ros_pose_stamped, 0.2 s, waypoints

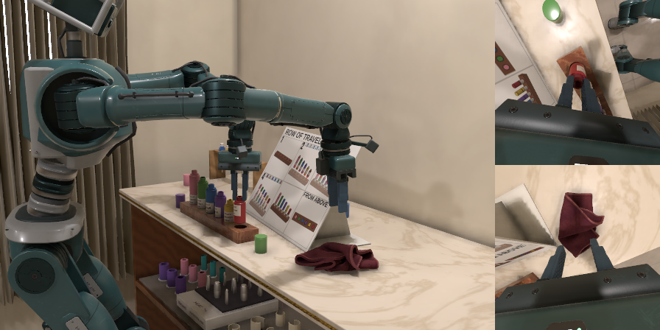R 619 -246 150, 7 1 -100, 3 -100 0, 45. L 434 -4 119, -1 -3 -100, -93 36 0, 15. Base. Camera 142 -1433 497, 21 96 -20, 98 -21 0
right_pose: {position: {x: 0.6189, y: -0.2456, z: 0.1505}, orientation: {x: -0.999, y: -0.015, z: -0.037, w: 0.003}}
right_gripper: {position: 0.0447}
left_pose: {position: {x: 0.4337, y: -0.0035, z: 0.1194}, orientation: {x: 0.565, y: -0.825, z: 0.007, w: 0.012}}
left_gripper: {position: 0.0150}
base: {forward: 0.0000, left: 0.0000, turn_left: 0.000}

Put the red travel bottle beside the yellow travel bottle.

right_pose: {position: {x: 0.6191, y: -0.2457, z: 0.1504}, orientation: {x: -0.999, y: -0.015, z: -0.037, w: 0.003}}
left_pose: {position: {x: 0.4363, y: -0.0010, z: 0.1034}, orientation: {x: 0.565, y: -0.825, z: 0.007, w: 0.012}}
left_gripper: {position: 0.0000}
base: {forward: 0.0001, left: -0.0001, turn_left: 0.000}
